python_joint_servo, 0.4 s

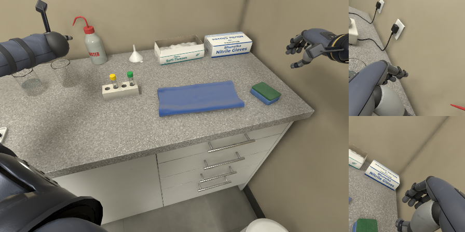R joints 89 25 -82 71 -113 34 -159, 753 -26 1103, 39 26 -88, 74 49 47, 33, tips 15 23 124, 21 70 125, 4 70 125, -12 71 121, -28 73 109. L joints 5 92 -16 87 19 -65 171, 492 781 1082, 78 49 -38, 54 -84 4, 93, tips 15 9 124, 21 -98 127, 4 -102 125, -13 -103 121, -27 -98 105. Torso joints 694. Camera 119 39 1404, 58 33 -74, 49 -87 0
right.servo_j([1.548, 0.434, -1.425, 1.233, -1.977, 0.595, -2.767])
right.gripper.move(0.033)
right.move_thumb(0.015, 0.023, 0.124)
right.move_index(0.021, 0.070, 0.125)
right.move_middle(0.004, 0.070, 0.125)
right.move_ring(-0.012, 0.071, 0.121)
right.move_little(-0.028, 0.073, 0.109)
left.servo_j([0.093, 1.613, -0.284, 1.517, 0.339, -1.142, 2.985])
left.gripper.move(0.093)
left.move_thumb(0.015, 0.009, 0.124)
left.move_index(0.021, -0.098, 0.127)
left.move_middle(0.004, -0.102, 0.125)
left.move_ring(-0.013, -0.103, 0.121)
left.move_little(-0.027, -0.098, 0.105)
torso.move(0.694)

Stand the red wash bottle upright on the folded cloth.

right.servo_j([1.544, 0.434, -1.427, 1.234, -1.983, 0.591, -2.763])
right.move_middle(0.004, 0.071, 0.125)
right.move_ring(-0.012, 0.070, 0.121)
left.servo_j([0.303, 1.521, -0.452, 1.480, 0.288, -1.196, 2.974])
left.gripper.move(0.094)
left.move_index(0.021, -0.102, 0.126)
left.move_little(-0.028, -0.101, 0.104)
torso.move(0.697)
